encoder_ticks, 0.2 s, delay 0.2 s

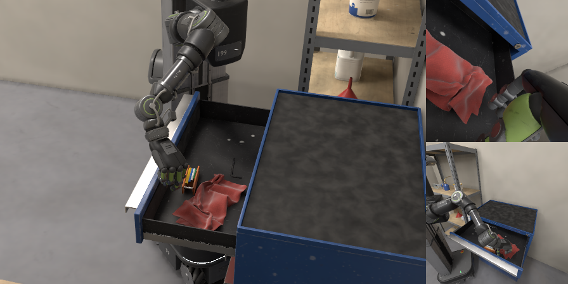R joints 117 3 -57 85 -79 57 71, 524 -438 936, 6 -15 -99, 98 19 3, 44, tips 17 1 114, 25 60 112, 6 60 114, -12 41 95, -23 36 70. Torso joints 770. Camera 1633 -1031 1976, -68 44 -58, 53 85 2
3384,2082,1396,3010,1153,2702,2858,44,17,1,114,25,60,112,6,60,114,-12,41,95,-23,36,70,770

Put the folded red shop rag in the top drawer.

3387,2086,1392,3012,1150,2706,2856,49,13,-5,113,25,60,112,6,61,114,-13,40,95,-23,36,69,770
